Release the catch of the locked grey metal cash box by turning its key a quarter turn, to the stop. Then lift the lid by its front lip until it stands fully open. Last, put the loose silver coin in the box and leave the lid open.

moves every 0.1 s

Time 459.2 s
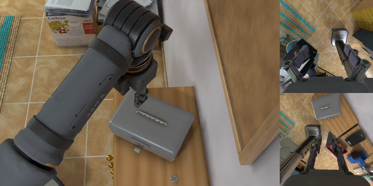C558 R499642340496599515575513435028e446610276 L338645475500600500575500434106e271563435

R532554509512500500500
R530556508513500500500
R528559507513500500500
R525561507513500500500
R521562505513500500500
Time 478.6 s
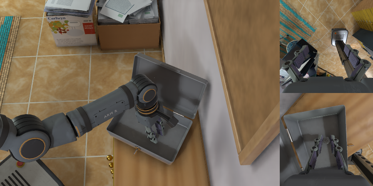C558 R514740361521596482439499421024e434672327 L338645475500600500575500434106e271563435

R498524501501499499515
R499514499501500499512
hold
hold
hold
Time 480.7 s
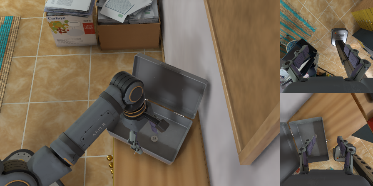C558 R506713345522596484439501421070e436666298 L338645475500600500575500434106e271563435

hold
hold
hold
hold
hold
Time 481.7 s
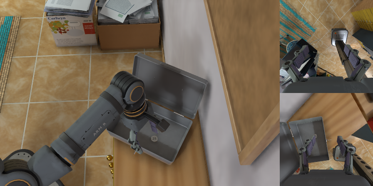C558 R506713345522596484439500421070e436666298 L338645475500600500575500434106e271563435

hold
hold
hold
hold
hold
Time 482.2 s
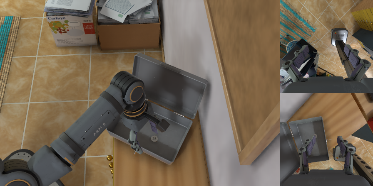C558 R506713345522596484439500421070e436666298 L338645475500600500575500434106e271563435

done
